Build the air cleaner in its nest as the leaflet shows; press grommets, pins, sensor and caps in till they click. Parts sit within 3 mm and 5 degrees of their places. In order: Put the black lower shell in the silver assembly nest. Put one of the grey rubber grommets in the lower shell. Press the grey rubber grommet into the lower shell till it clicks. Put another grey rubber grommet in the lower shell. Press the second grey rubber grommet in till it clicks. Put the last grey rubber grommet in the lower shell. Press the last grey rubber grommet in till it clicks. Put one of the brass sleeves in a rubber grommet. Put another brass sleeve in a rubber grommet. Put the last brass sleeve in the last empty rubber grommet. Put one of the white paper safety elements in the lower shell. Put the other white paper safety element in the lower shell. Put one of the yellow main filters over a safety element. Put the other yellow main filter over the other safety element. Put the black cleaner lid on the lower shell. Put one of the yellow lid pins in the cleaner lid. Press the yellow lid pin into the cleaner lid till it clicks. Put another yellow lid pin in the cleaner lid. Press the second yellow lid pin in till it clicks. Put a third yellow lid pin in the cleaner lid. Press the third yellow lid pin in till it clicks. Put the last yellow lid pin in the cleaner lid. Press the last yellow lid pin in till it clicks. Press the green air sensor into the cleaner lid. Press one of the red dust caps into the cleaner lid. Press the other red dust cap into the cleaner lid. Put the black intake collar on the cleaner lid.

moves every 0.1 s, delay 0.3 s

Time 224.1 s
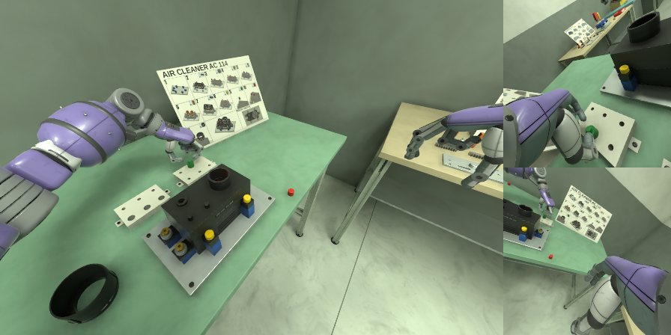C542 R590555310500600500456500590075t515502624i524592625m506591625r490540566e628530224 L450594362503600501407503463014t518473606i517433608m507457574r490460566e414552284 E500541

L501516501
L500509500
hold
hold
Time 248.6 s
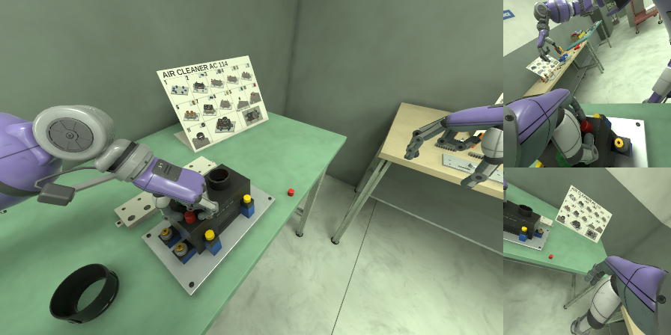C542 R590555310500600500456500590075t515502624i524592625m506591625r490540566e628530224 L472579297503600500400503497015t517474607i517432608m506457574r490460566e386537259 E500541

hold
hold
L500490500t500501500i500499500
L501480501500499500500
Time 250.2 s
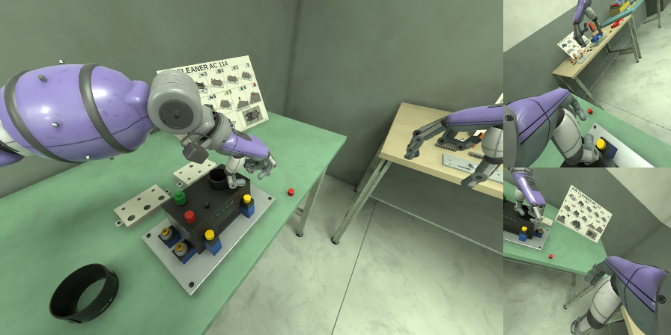C542 R590555310500600500456500590075t515502624i524592625m506591625r490540566e628530224 L507575320502600500411502454016t517475607i517431608m506457574r490460566e413530286 E500541

L539522525501485500500
L532531521501485500500
L523539515501486500500
L514542509501488500500
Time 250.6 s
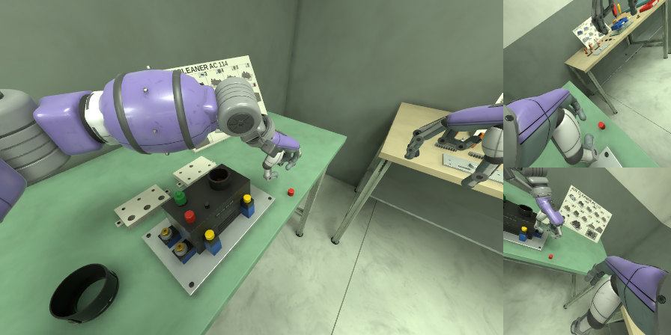C542 R590555310500600500456500590075t515502624i524592625m506591625r490540566e628530224 L525581331502600501423502436016t517475607i517431608m506457574r490460566e432531295 E500541

L506535504501491500500
L501526502501494500500e506513500
L500514500
hold
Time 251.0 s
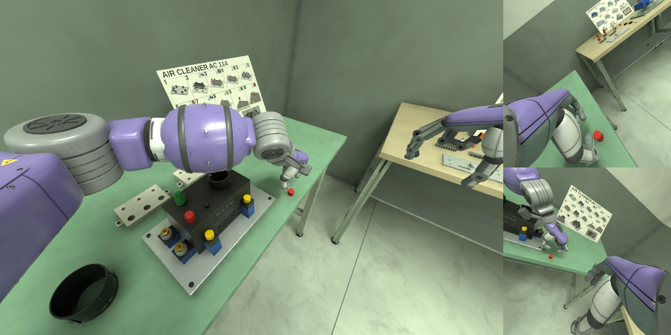C542 R590555310500600500456500590075t515502624i524592625m506591625r490540566e628530224 L532596336501600501436502423016t517475607i517431608m506457574r490460566e442540297 E500541

hold
hold
hold
hold
hold
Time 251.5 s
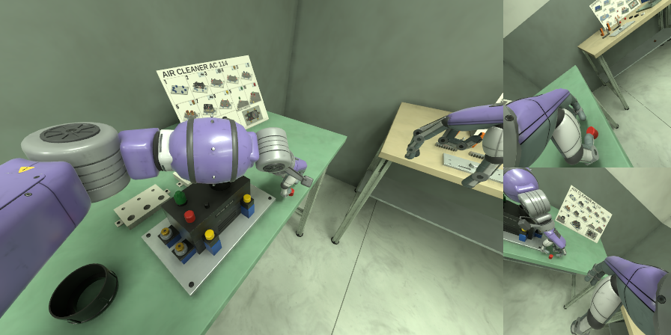C542 R590555310500600500456500590075t515502624i524592625m506591625r490540566e628530224 L532600336502600502437503422016t517475607i517431608m506457574r490460566e443542296 E500541

L499506500
L499512500500499500500
L499515500
L499512500
L499508499
L500502500
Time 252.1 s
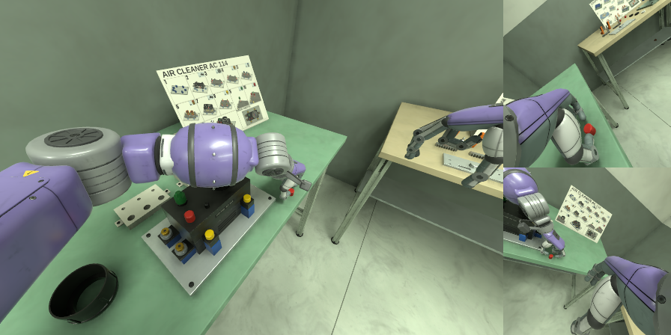C542 R590555310500600500456500590075t515502624i524592625m506591625r490540566e628530224 L531604336502600502438503422016t517475607i517431608m506457574r490460566e443544296 E500541

hold
hold
L500500500t500497500i500503500
Lt500495500i500505500
hold
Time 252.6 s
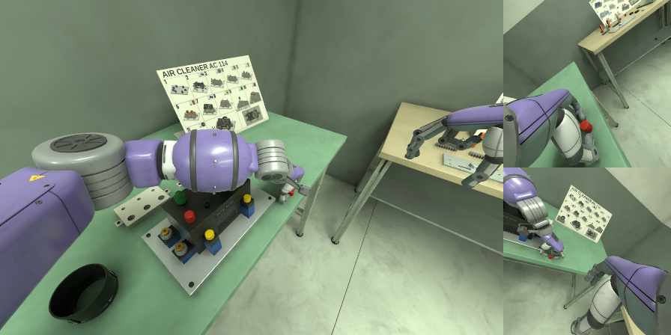C542 R590555310500600500456500590075t515502624i524592625m506591625r490540566e628530224 L531606336502600502438503422016t517475607i517431608m506457574r490460566e443545296 E500541

Li501505500
Lt500498500i501505500
Li501505500
Lt500498500i500505500
Lt500501499i500501499
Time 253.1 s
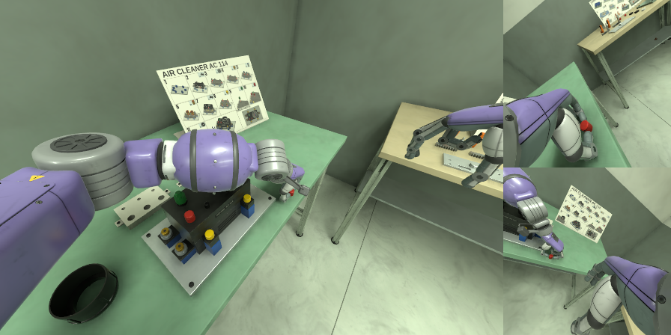C542 R590555310500600500456500590075t515502624i524592625m506591625r490540566e628530224 L531606336502600502438503422008t517470607i518437608m506457574r490460566e443545296 E500541

Lt500498498i500502498m500500499r500500499
Lt501495497i501504497m500500497r500500497
L500499500t501494497i501506497
L500490500t501495498m500500497r500500497
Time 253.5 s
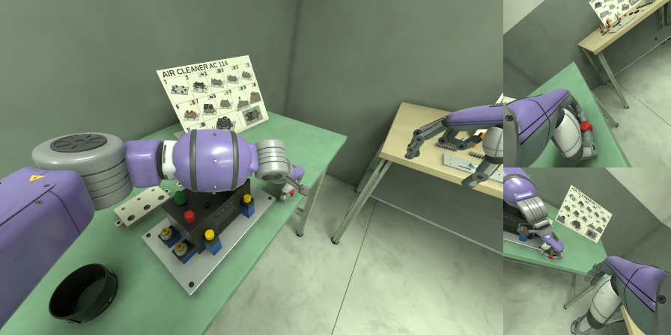C542 R590555310500600500456500590075t515502624i524592625m506591625r490540566e628530224 L531606336502600502438503422007t517470606i518440608m506457574r490460566e443545296 E500541

L500479500501499499500t500494498i501507497m500500497r500500497
L500467498501497500500m500500497e498480502
L500458495500495500500m500500497r500500497e498474502
L500454492499494500500e500473502
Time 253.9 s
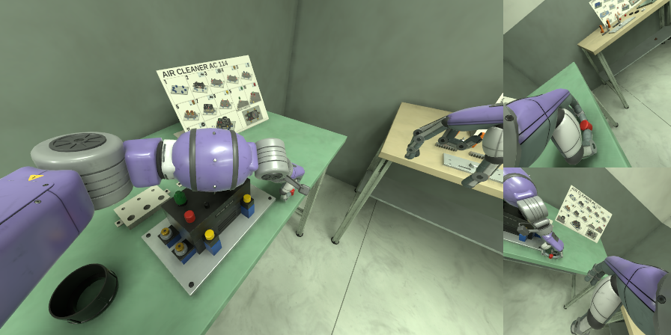C542 R590555310500600500456500590075t515502624i524592625m506591625r490540566e628530224 L531603336502600502438503422004t518468606i518440607m506457570r490460562e442543296 E500541

L499455489499494500500i501508497m500500497r500499497e500474501
L499455486500494500500e501474500
L499455483500493500500e503473499
L499457482500492501500m500499498r500499499e503472498
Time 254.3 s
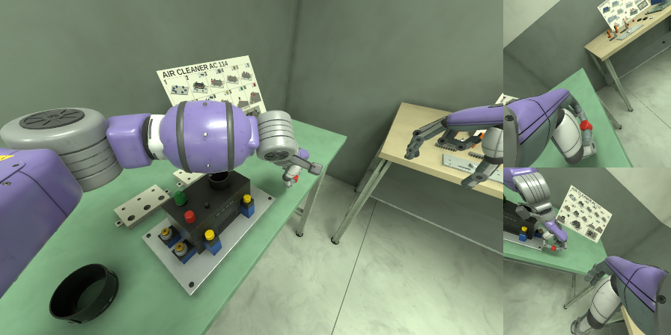C542 R590555310500600500456500590075t515502624i524592625m506591625r490540566e628530224 L531585333502600503444503417004t518468606i518440608m506457567r490460559e442532297 E500541

L500463483499492501500
L500479487499493501500
L500492492500495500500m500499499r500499499
L500499496
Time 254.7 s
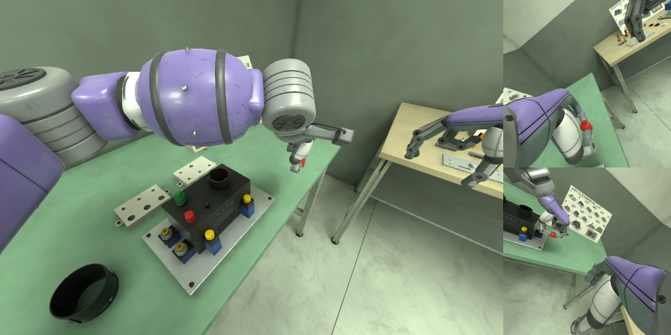C542 R590555310500600500456500590075t515502624i524592625m506591625r490540566e628530224 L531566326502600503454504411004t518468606i518440608m506456564r490458557e443521296 E500541

hold
hold
B500500501
B498500508
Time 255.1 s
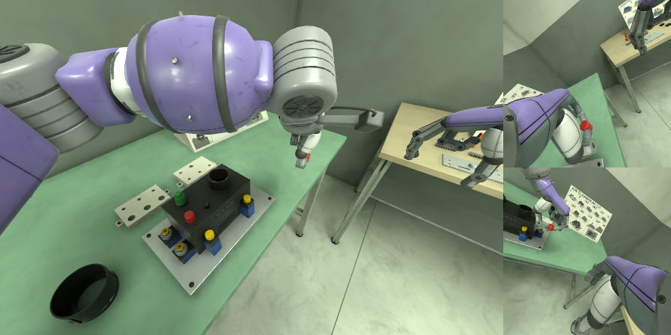C542 R590555310500600500456500590075t515502624i524592625m506591625r490540566e628530224 L531563323501600503459503409005t518468606i518440608m506455563r490457556e444520296 E500541

B496500522
B493500538
B491501551
B490501562
B489501567
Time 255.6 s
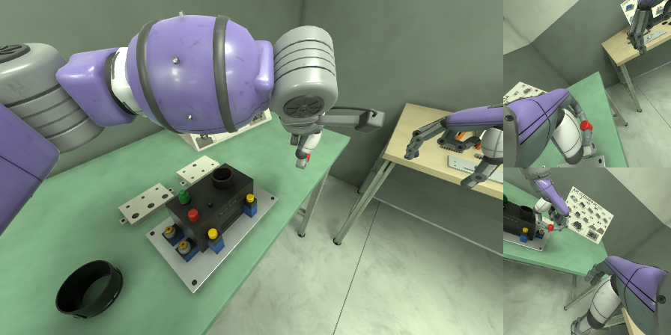C542 R590555310500600500456500590075t515502624i524592625m506591625r490540566e628530226 L531563323501600503459503409005t518468606i518440608m506455563r490457556e442520295 E500541

B488500570
B488500570
B489501563
L500500500 B490501556
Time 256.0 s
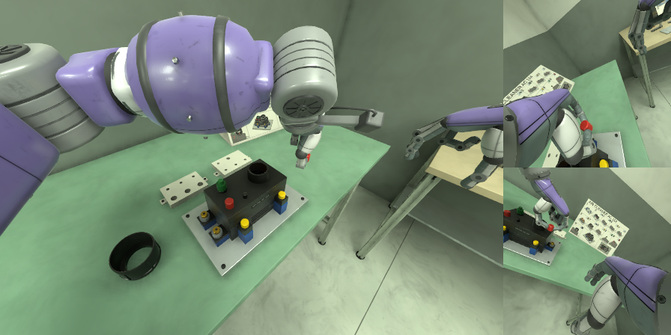C542 R590555310500600500456500590075t515502624i524592625m506591625r490540566e628530227 L531563323501600503459503409005t518468606i518440608m506455563r490457556e441520294 E500541

B492500545
B495500530
B498500513
hold
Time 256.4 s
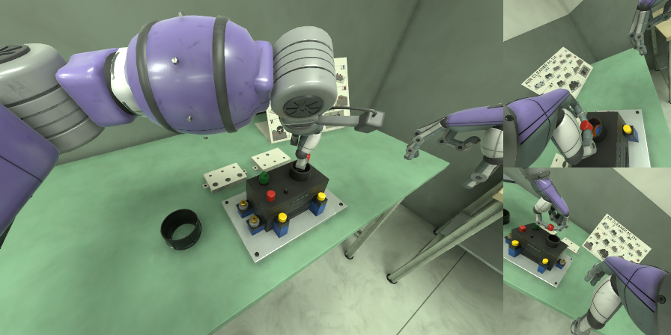C542 R590555310500600500456500590075t515502624i524592625m506591625r490540566e628530225 L531563323502600503459503409005t518468606i518440608m506455563r490457556e442520295 E500541

hold
hold
hold
hold
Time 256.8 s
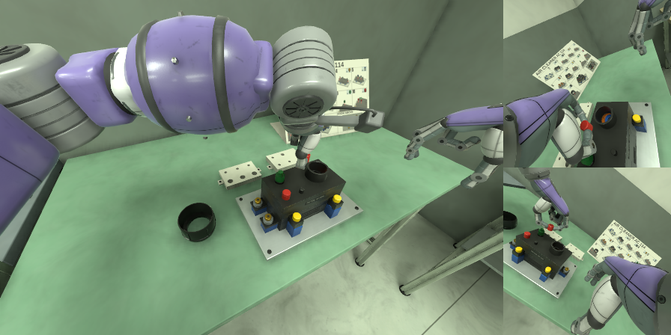C542 R590555310500600500456500590075t515502624i524592625m506591625r490540566e628530224 L531563323501600503459503409005t518468606i518440608m506455563r490457556e444520296 E500541

L500506493500497500500
L499512485500494500500
L499519481500492500500
L500524482500491500500
